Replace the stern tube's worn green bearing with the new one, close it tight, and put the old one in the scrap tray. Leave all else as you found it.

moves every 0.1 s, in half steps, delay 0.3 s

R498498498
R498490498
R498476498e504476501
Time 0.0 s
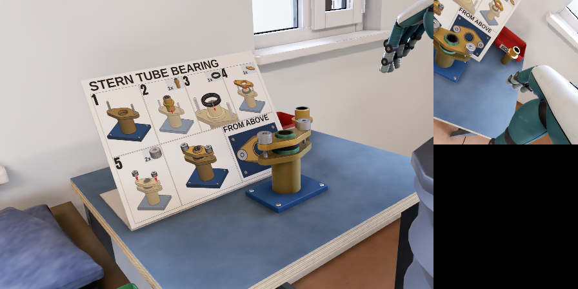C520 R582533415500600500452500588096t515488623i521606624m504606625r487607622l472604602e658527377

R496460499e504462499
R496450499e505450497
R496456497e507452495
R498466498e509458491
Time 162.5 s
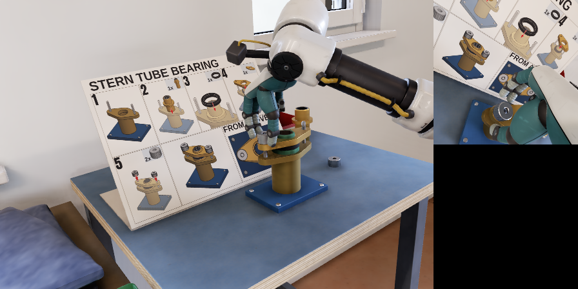C520 R517560422500600499460501592043t515518625i523576625m506575625r490540566l479538559e595545374

Rt500506500i500495500m500495500
R500496500
Rt500506500i500495500m500495500
R500498498t500505500i500495500m500495500
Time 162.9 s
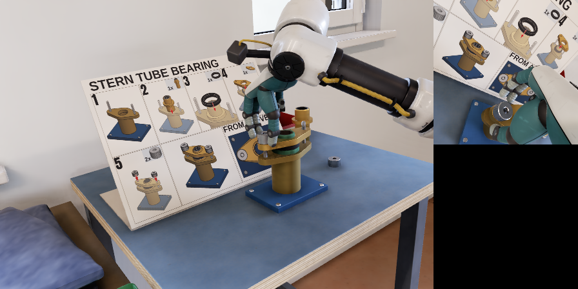C520 R517560422500600499460501592043t515518625i523576625m506575625r490540566l479538559e596545374

Rt500505500i500495500m500495500
Rt499505500i500495500m500495500
Rt499503500i500495500m500495500
Rt500500499i500495500m500499500
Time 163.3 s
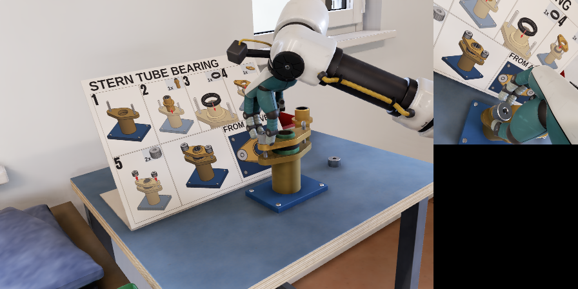C520 R517560422500600499460501592031t516524625i523570625m506570625r490540566l479538559e596545375

R500498498500498500500i500494500
R500496498500490500500t501514497i499495499m500494498r500500499
R500496498500480500500t503534488i498487495m499485494r500500497l500501498
R500496498500474500500t505542481i497482492m499480491l501500497
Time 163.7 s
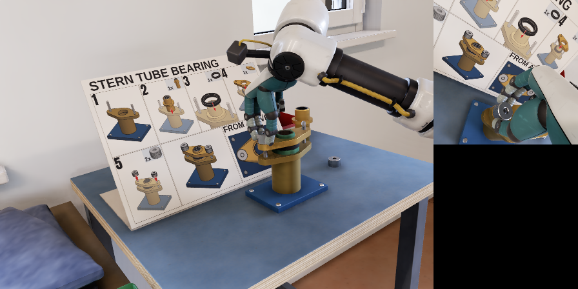C520 R517560422500600499460501592022t515527625i524563626m507565626r490540566l479538559e596545375

R500494498500474500500t504543479i497480491m499480490r500500497l501501497
R500494500500474500500t504546475i496478490m499477488r500500497l501501497
R500496500500472500500t503549470i496475488m498475486r500500497
R502494500502472500500t503550468i497474487r500500497l500500498
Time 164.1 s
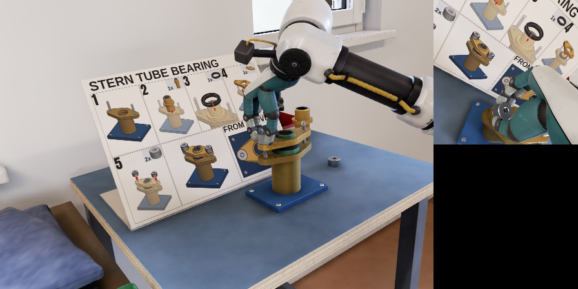C520 R517560422500600499449501586018t517530625i524561625m506564625r490540564l479539557e598545377

R504494501502474500500i499473486r500500497l500500498
R502494500500474502500t500549469i497474487m502476486l500500498
R500494500500474502500
R498494500500474500500t496548470r500501498l500501499
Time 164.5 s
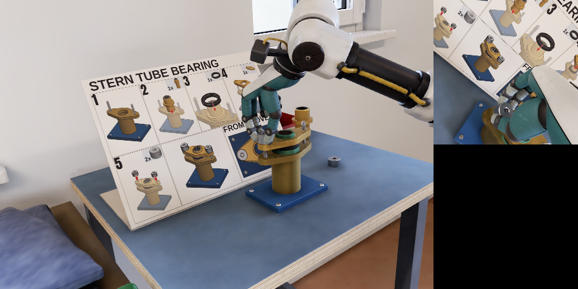C520 R517560422501600499434501575015t521532624i522561625m503562625r490540560l479540554e603544382

R498494498500474500500
hold
Rt492547470r499501499l500501499
R498494498500498500500
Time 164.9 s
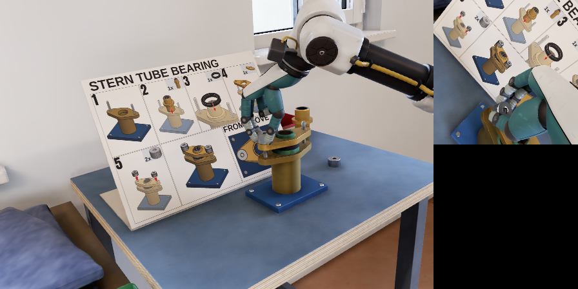C520 R518560422500600499421501561013t525533624i524561625m504561625r490540558l479540552e608542389

hold
Rt491547470r500502499
R500494500498496500500
R502494502498488500500
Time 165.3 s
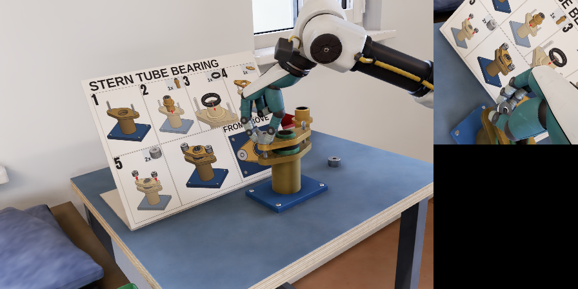C520 R517560422500600500417500556013t525533624i524561625m504561625r490542556l478542551e610542391

R504494503500480500500
R504494503500476500500
R502494502500476500500
R502494502500484500500
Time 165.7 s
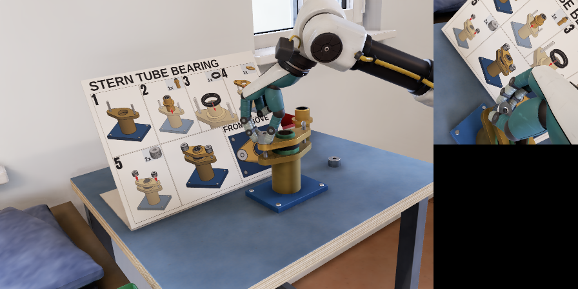C520 R517560422501600499415501553013t525533624i524561625m504561625r490543556l478542551e611541393

R502494502500492500500
hold
hold
R502494502500488500500
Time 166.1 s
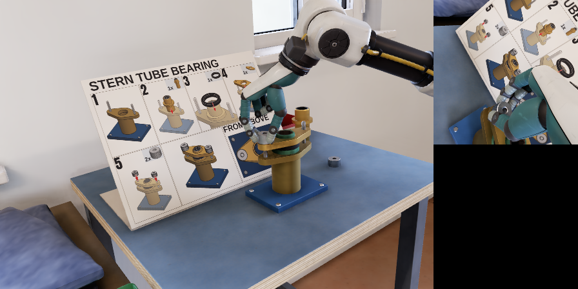C520 R518560422500600499409501541013t526533624i524562625m504561624r490543556l478542551e614538399

R502496502500478500500
R502496502500474500500
R502494502500476500500
R502496502500484500500
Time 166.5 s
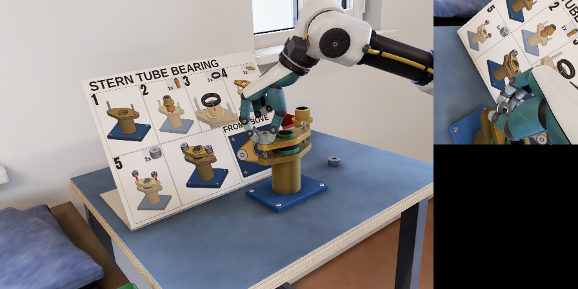C520 R518560422500600499408501540013t526533624i524561625m504561624r490543556l478542551e615537401

hold
hold
R501496504500492498500
R501494506500486498500
